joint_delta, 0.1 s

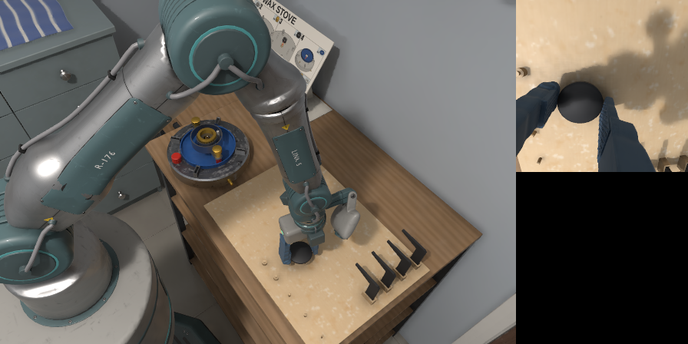R joints 27 43 121 3 8 85, 464 -218 48, 13 -6 -99, 90 -42 14, 55. Torso joints 247. Camera 70 -460 893, 43 45 -78, 72 -69 -1

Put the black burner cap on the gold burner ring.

R456465523459514583496
